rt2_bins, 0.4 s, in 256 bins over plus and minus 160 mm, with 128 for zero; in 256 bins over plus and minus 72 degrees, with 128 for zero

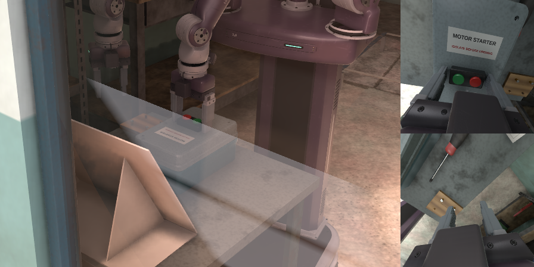R 442 -299 146, 0 0 -100, 67 -74 0, 52. L 444 -69 119, 0 0 -100, -20 -98 0, 80. Base. Camera 1707 577 827, -79 -39 -46, -45 89 2

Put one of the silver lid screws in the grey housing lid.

0 117 137 124 128 128 122 132 129 128 141 128 128 128 39 128 128 128
